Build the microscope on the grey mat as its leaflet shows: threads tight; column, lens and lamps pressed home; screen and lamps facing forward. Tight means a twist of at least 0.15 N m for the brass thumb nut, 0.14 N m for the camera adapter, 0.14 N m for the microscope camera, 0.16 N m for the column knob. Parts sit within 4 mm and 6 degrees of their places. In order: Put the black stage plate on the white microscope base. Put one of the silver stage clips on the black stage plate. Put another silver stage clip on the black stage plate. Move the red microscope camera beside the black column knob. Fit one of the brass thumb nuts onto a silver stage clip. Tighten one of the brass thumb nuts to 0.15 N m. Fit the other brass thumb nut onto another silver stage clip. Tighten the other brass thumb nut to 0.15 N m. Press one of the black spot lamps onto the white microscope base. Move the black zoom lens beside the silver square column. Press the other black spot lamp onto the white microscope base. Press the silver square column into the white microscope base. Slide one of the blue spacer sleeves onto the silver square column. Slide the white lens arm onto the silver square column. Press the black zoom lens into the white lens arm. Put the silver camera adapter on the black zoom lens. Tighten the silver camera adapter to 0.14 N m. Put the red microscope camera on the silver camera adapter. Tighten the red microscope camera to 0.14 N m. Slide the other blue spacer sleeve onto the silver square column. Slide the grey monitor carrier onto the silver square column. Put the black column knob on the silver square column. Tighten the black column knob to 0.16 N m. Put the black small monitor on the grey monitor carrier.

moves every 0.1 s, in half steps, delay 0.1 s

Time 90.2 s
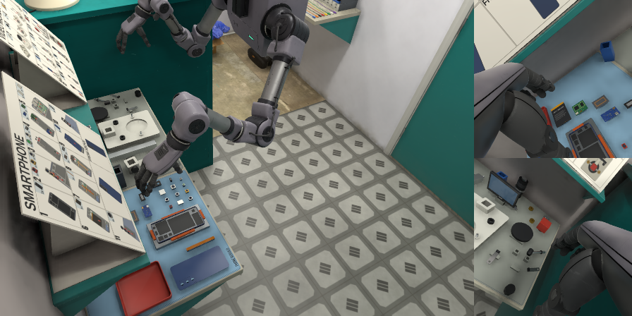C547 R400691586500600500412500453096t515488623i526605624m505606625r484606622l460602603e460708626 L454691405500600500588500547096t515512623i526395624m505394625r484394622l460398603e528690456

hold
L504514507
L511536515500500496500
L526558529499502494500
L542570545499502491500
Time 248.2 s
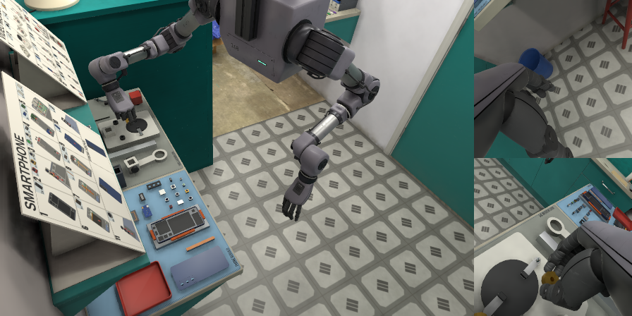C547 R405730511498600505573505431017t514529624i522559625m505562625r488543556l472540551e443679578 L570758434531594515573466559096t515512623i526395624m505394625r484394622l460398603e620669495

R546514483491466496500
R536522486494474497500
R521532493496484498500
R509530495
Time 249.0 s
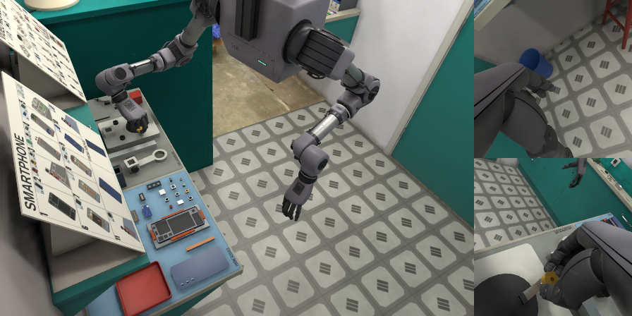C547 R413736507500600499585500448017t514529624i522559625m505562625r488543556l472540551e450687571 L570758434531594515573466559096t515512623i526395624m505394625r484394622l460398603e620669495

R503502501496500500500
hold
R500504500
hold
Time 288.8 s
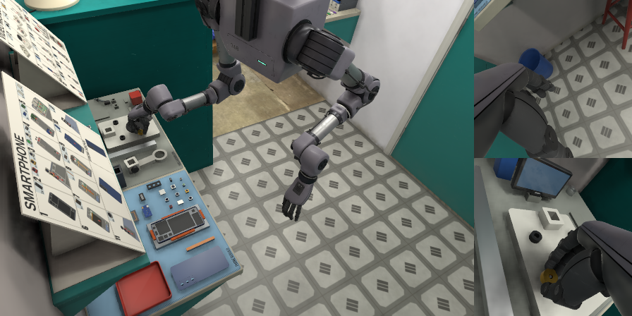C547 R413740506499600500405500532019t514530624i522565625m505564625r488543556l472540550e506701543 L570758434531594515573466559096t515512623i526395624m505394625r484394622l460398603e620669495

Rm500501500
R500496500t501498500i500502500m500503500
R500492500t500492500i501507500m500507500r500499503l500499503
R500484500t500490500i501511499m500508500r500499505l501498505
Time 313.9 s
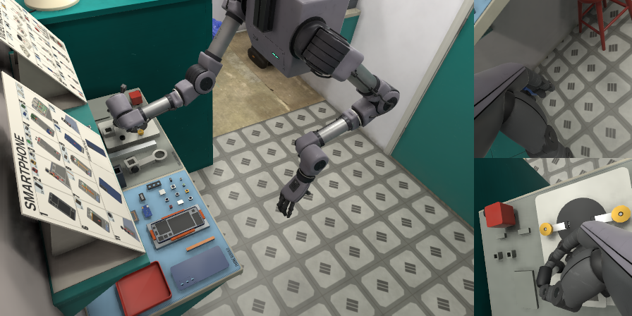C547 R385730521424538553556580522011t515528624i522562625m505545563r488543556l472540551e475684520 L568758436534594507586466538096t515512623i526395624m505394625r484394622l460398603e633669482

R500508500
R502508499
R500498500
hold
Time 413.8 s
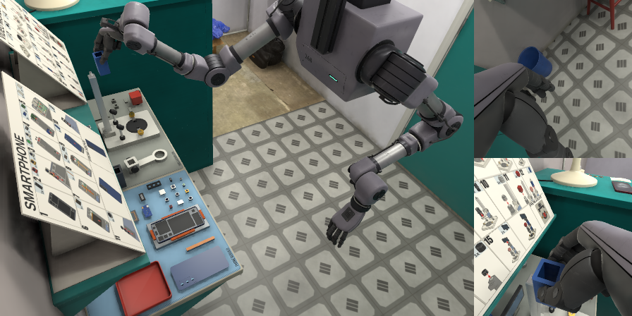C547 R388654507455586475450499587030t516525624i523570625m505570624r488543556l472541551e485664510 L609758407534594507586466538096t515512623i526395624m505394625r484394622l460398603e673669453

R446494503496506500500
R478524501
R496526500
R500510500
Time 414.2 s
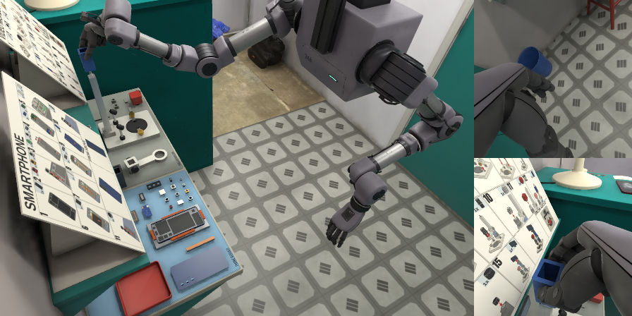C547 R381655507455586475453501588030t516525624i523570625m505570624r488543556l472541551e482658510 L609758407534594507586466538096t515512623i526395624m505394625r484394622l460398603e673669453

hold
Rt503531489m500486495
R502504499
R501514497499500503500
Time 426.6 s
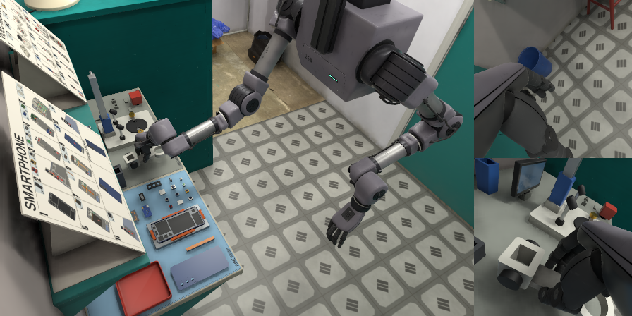C547 R421740471483598489443499582024t515524624i522563625m505563625r488543556l472540551e517685491 L609758407534594507586466538096t515512623i526395624m505394625r484394622l460398603e673669453

R499460503
R500442507
R499430510
R498424508
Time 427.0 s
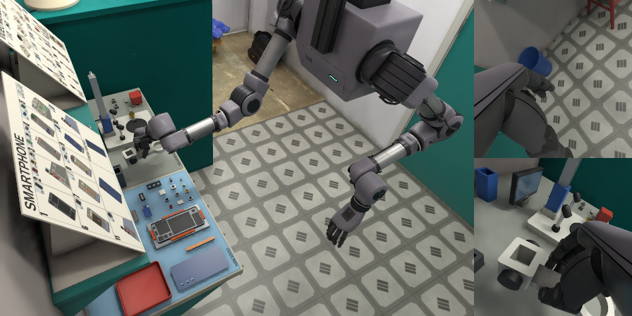C547 R421731472482598489443499582024t515524624i522563625m505563625r488543556l472540551e518685491 L609758407534594507586466538096t515512623i526395624m505394625r484394622l460398603e673669453

R500424507
R500438507
R499460505
R499480503
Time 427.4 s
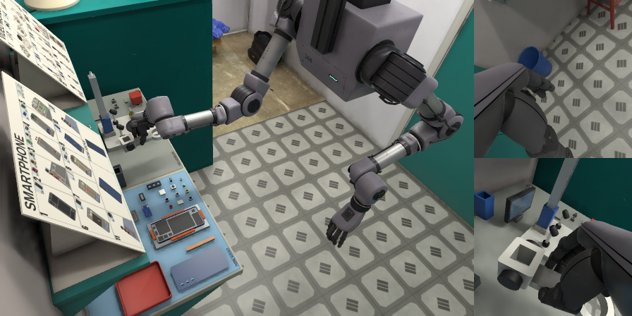C547 R421717474482598489443499582024t515524624i522563625m505563625r488543556l472540551e518685491 L609758407534594507586466538096t515512623i526395624m505394625r484394622l460398603e673669453

hold
hold
hold
R491474505
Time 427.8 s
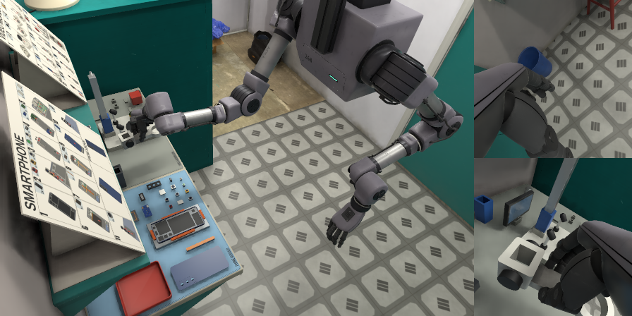C547 R421715474482598489443499582024t515524624i522563625m505563625r488543556l472540551e518685490 L609758407534594507586466538096t515512623i526395624m505394625r484394622l460398603e673669453

R485450513
R467432531501504502500
R454426545503506501500
R448422553503506498500
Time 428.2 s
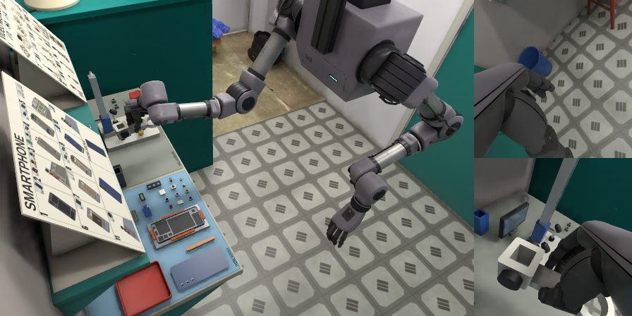C547 R415702480482598490445498584024t515524624i522563625m505563625r488543556l472540551e510681492 L609758407534594507586466538096t515512623i526395624m505394625r484394622l460398603e673669453

R449422552502504496500
R449418552501504497500
R452420548498504497500
R453418547
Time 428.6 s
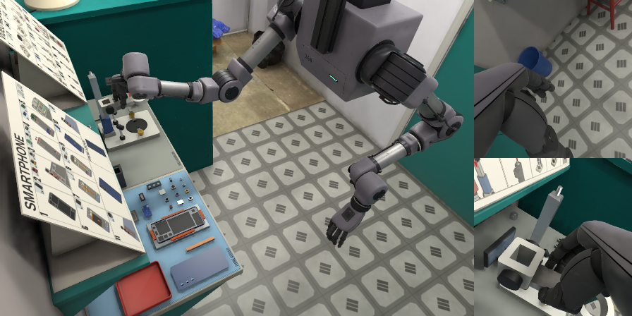C547 R404685491484598491448500585024t515524624i522563625m505563625r488543556l472540551e496671497 L609758407534594507586466538096t515512623i526395624m505394625r484394622l460398603e673669453

R457418550498502501500
R458416556499504503500
R461422557500504504500
R464422562499506505500
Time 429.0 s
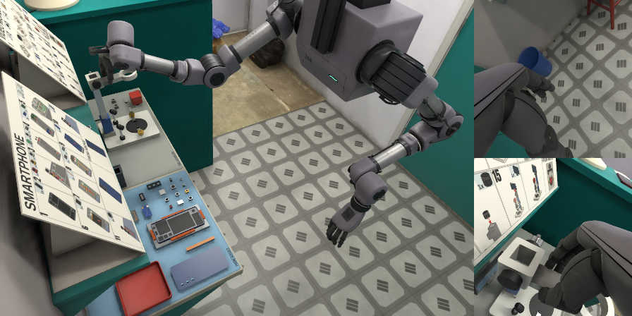C547 R395668503483598491450499587024t515524624i522563625m505563625r488543556l472540551e485660503 L609758407534594507586466538096t515512623i526395624m505394625r484394622l460398603e673669453

R470434564497506506500
R480472546
R491510521
R499518505
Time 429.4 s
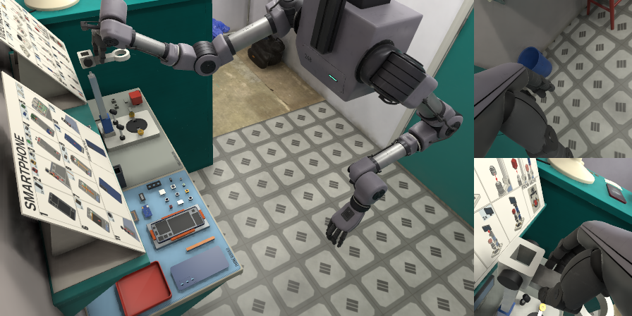C547 R390661513480597490452500588024t515524624i522563625m505563625r488543556l472540551e481656508 L609758407534594507586466538096t515512623i526395624m505394625r484394622l460398603e673669453

hold
R498498501
hold
R500504500
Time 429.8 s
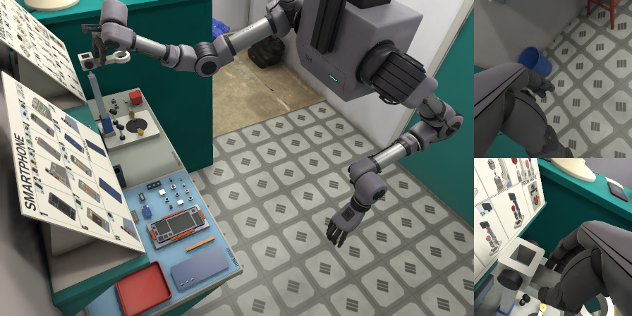C547 R390662513480597490452499588024t515524624i522563625m505563625r488543556l472540551e481656509 L609758407534594507586466538096t515512623i526395624m505394625r484394622l460398603e673669453

R500524496
R500544493
R501538495
R500518500
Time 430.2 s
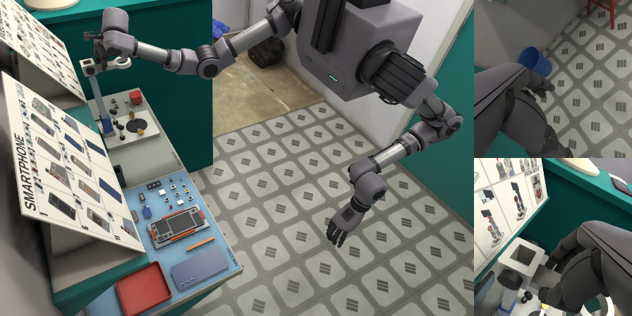C547 R390669512480597490452499588024t515524624i522563625m505563625r488543556l472540551e483660509 L609758407534594507586466538096t515512623i526395624m505394625r484394622l460398603e673669453

R498504501
hold
hold
hold
R499500503
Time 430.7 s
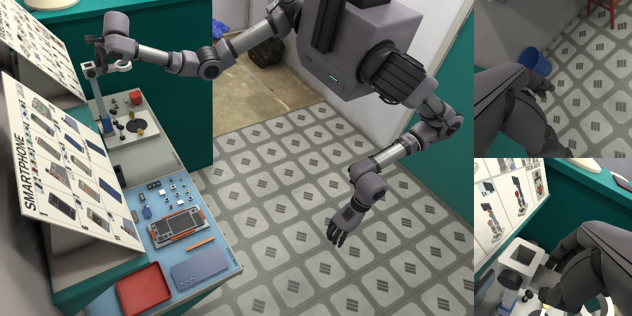C547 R390670512480597490452499588024t515524624i522563625m505563625r488543556l472540551e484660509 L609758407534594507586466538096t515512623i526395624m505394625r484394622l460398603e673669453

R499502503
R499504503
R500504500
R500506500
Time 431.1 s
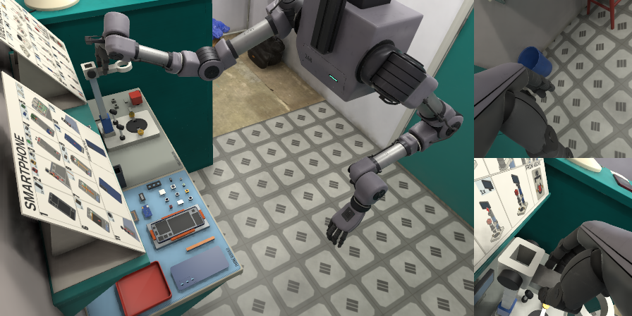C547 R390671513480597490452499588024t515524624i522563625m505563625r488543556l472540551e484661510 L609758407534594507586466538096t515512623i526395624m505394625r484394622l460398603e673669453

R500506500
R500508500
R500508500498500501500
R500510500
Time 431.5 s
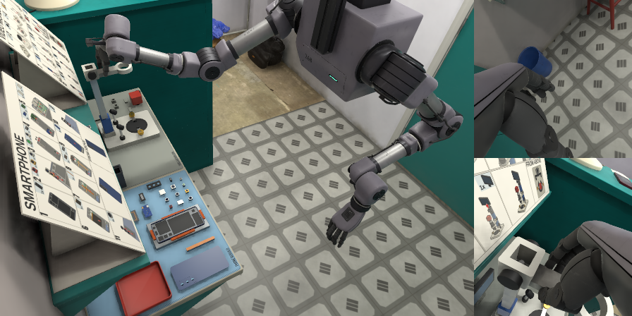C547 R390673512479597489452500588024t515524624i522563625m505563625r488543556l472540551e484662510 L609758407534594507586466538096t515512623i526395624m505394625r484394622l460398603e673669453

R500510500
R500510500
R500510500
R500510500
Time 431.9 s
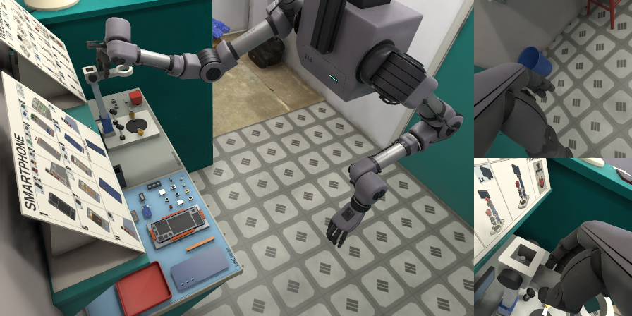C547 R390676513479597489452500588024t515524624i522563625m505563625r488543556l472540551e485663510 L609758407534594507586466538096t515512623i526395624m505394625r484394622l460398603e673669453

R500510500
R500508500
R500510500
R500510500
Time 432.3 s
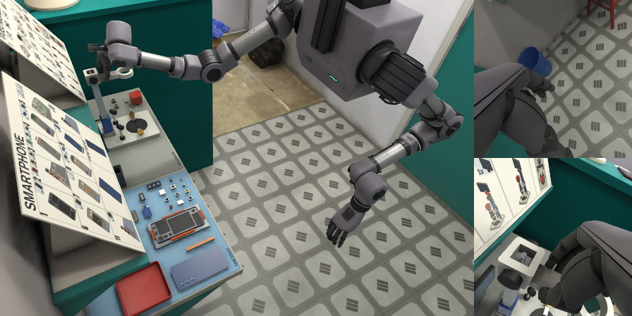C547 R390678513479597489452500588024t515524624i522563625m505563625r488543556l472540551e486664511 L609758407534594507586466538096t515512623i526395624m505394625r484394622l460398603e673669453

R500508500
R500504500501500502500
hold
hold
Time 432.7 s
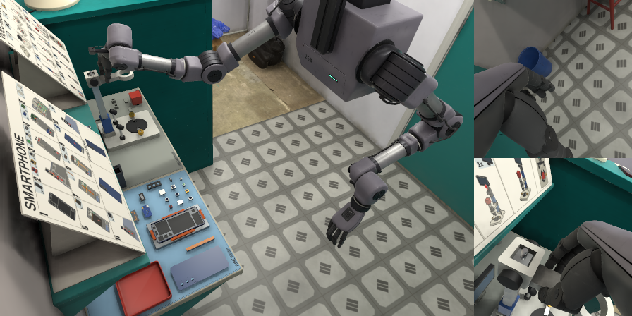C547 R390680513479597490452499588024t515524624i522563625m505563625r488543556l472540551e486665511 L609758407534594507586466538096t515512623i526395624m505394625r484394622l460398603e673669453

hold
hold
R500510500
R500526500
R500544500
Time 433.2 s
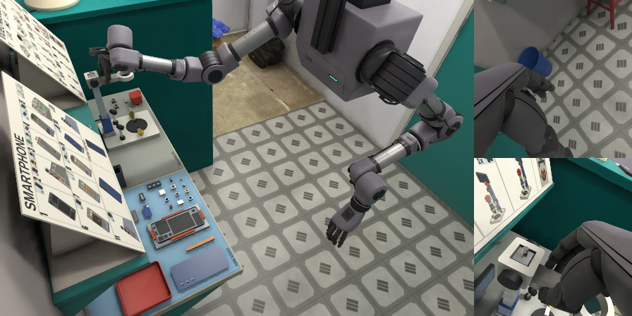C547 R390682513479597490452499588024t515524624i522563625m505563625r488543556l472540551e487666511 L609758407534594507586466538096t515512623i526395624m505394625r484394622l460398603e673669453

R500554500t503531489m500485494
R500558500
R500558500
R500560500
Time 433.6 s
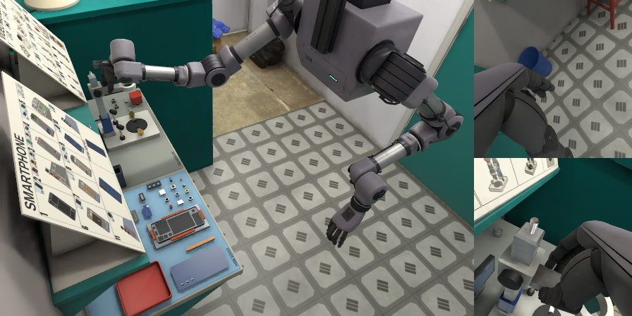C547 R390695513479597490452499588024t514524624i522564625m505563626r488543556l472540551e490670512 L609758407534594507586466538096t515512623i526395624m505394625r484394622l460398603e673669453

R500560500
R500560500
R500558500
R500558500
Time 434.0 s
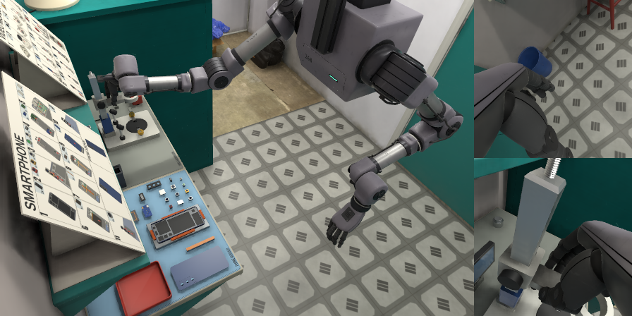C547 R390708513479597490452499588024t514524624i522564625m505563626r488543556l472540551e492673512 L609758407534594507586466538096t515512623i526395624m505394625r484394622l460398603e673669453

R500556500
R500542500
R500528500498500501500
R500512500498500504500
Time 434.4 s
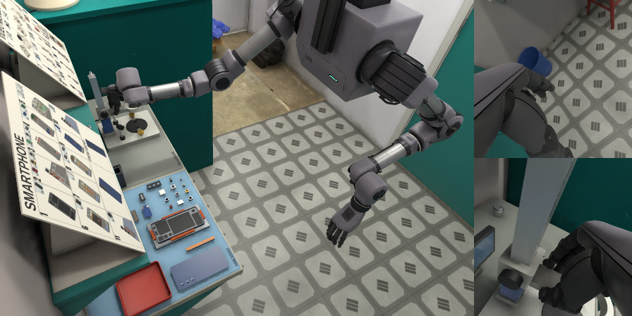C547 R390718513478597489452499588024t514525624i522564625m505563626r488543556l472540551e493674512 L609758407534594507586466538096t515512623i526395624m505394625r484394622l460398603e673669453

R500504500497500506500
hold
hold
hold
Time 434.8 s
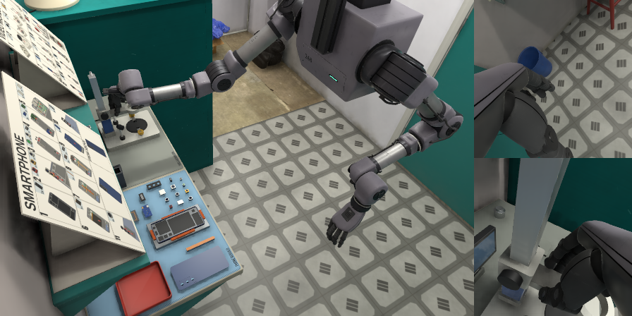C547 R390719512476596488453499588024t514524624i522564625m505563626r488543556l472540551e494675513 L609758407534594507586466538096t515512623i526395624m505394625r484394622l460398603e673669453

R500502500t502516496i500493498m500492497
R500500500t501500500i500500501m500499500
Rt500499500i500501500m500501500
hold
Rt500500499i500501500m500501500
R500500500i500501500m500501500
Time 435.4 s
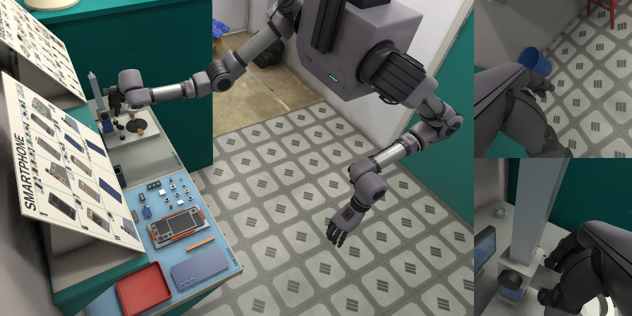C547 R390719513476596488453499588029t514522624i522566625m505565626r488543556l472540551e494675513 L609758407534594507586466538096t515512623i526395624m505394625r484394622l460398603e673669453

R500498500t500496500i500505500m500505500
R501494502t500493500i501508500m500511499r500498505l500499504
R504484502i501508500r500497506l501497505
R506474503t501498500m500506499r500498508l501498506
R509466504t501502501m500501500r500499506l500499505
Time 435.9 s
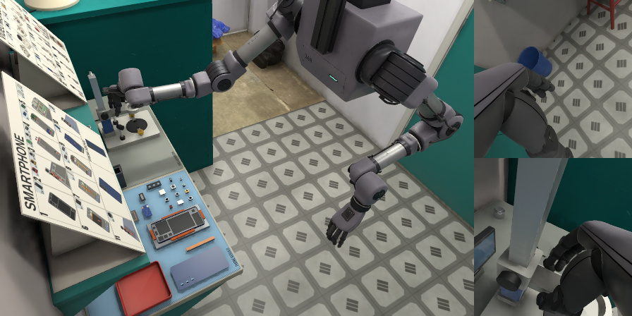C547 R390716513476596488452499588044t514516624i523574625m505575625r489540561l473538555e495676514 L609758407534594507586466538096t515512623i526395624m505394625r484394622l460398603e673669453

R509466504i500501500
R506478503r500500502l500500502
Rl500500501
hold
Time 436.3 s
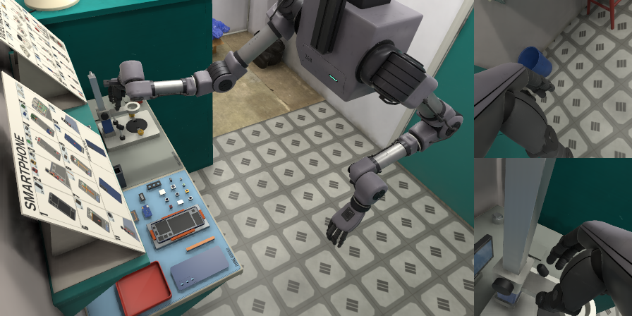C547 R392711514476596488452499588042t515518625i523575625m505576625r489540566l473538559e495677515 L609758407534594507586466538096t515512623i526395624m505394625r484394622l460398603e673669453

hold
R514492492498492501500t500499500i500502500m500501500
R532486484497484502500t500495500i500505500m500505500
R560498477495476503500t500492500i501508500m500508500
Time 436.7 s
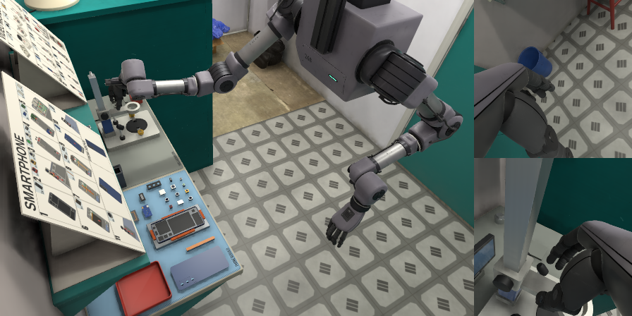C547 R395709512476596485448500585045t515517625i523577625m505577625r489540566l473538559e499680516 L609758407534594507586466538096t515512623i526395624m505394625r484394622l460398603e673669453

R582510469493468504500t500489500i501510500m500510500
R593512465490466503500i501508500
R596504463489466502500
R598502462489464502500m500502500
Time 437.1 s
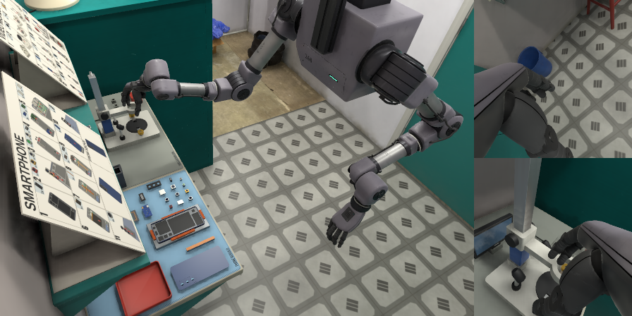C547 R415710504478594474429502570065t515507625i524587625m505586625r489540566l473538559e517694522 L609758407534594507586466538096t515512623i526395624m505394625r484394622l460398603e673669453

R597506460489464504500
R595510464489464504500
R594510467490466503500
R578504479493472504500
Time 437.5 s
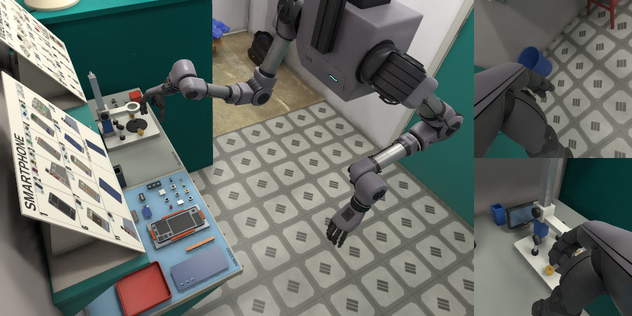C547 R436711496483591462413504549066t515506625i524587625m505587625r489540566l473538559e537701526 L609758407534594507586466538096t515512623i526395624m505394625r484394622l460398603e673669453

R553500488495482503500
R525498495497490502500
R508498498497496499500
hold
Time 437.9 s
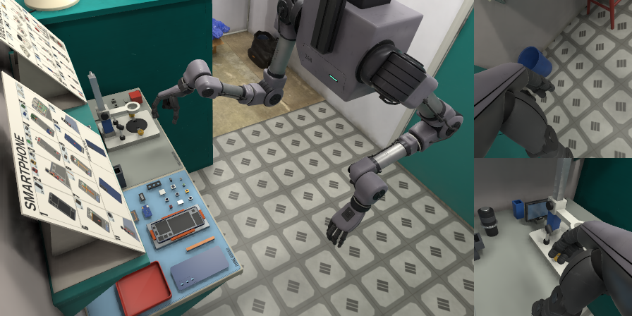C547 R443711494485590459409503541066t515506625i524587625m505587625r489540566l473538559e544702528 L609758407534594507586466538096t515512623i526395624m505394625r484394622l460398603e673669453

hold
B501499501
B504494504
B511485511
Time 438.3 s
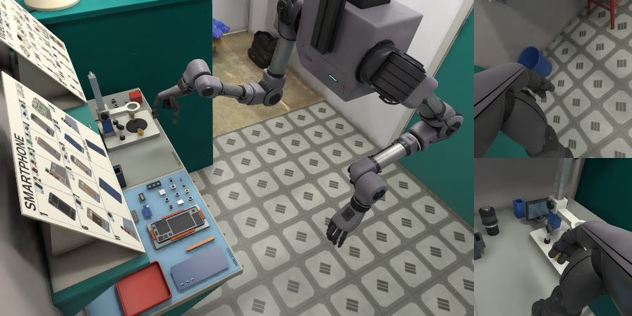C547 R443711494486590458409504540066t515506625i524587625m505587625r489540566l473538559e542702529 L609758407534594507586466538096t515512623i526395624m505394625r484394622l460398603e672669454

B519475519
B526465526
B531458531
B536453536
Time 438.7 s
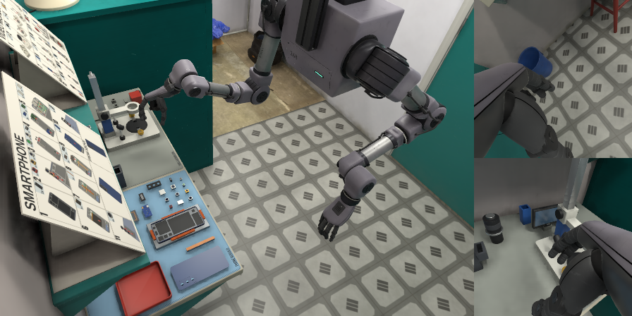C547 R426711490489590457406504533066t515506625i524587625m505587625r489540566l473538559e523702532 L598758416533594510583466545096t515512623i526395624m505394625r484394622l460398603e658669467

B538452537
B539451538
B536453536
B533457533
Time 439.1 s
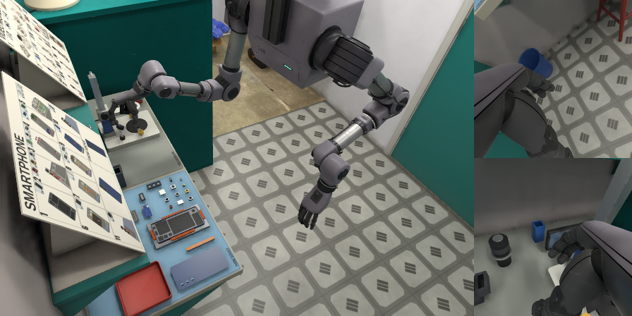C547 R401711482493590457403504523066t515506625i524587625m505587625r489540566l473538559e493702535 L580758428532594513577466554096t515512623i526395624m505394625r484394622l460398603e635669485

R500500500 B527464528
B521472521
B514481514
B506492507
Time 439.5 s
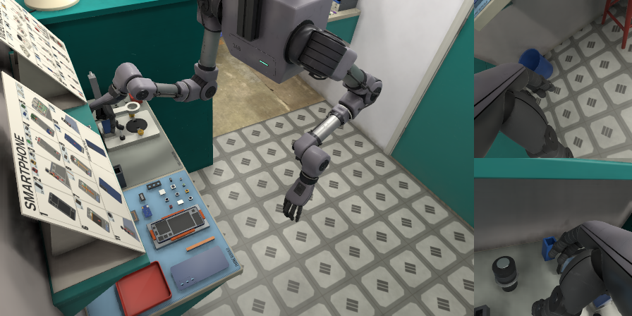C547 R386711476496590456401504516066t515506625i524587625m505587625r489540566l473538559e475702534 L569758434531594515573466559096t515512623i526395624m505394625r484394622l460398603e620669495

hold
hold
hold
hold
